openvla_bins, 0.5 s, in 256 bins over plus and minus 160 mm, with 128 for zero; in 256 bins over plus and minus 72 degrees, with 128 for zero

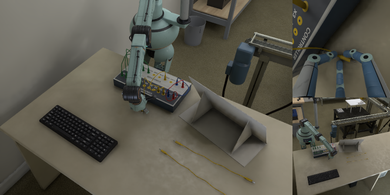R -25 56 1530, 17 30 94, -29 93 -24, 21, tips 0 -21 146, 17 5 144, -17 4 144. Base. Camera 1147, 0 -70 -71

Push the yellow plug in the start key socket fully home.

128 129 129 128 128 128 55 128 128 128 129 130 130 126 130 130 128 128 128
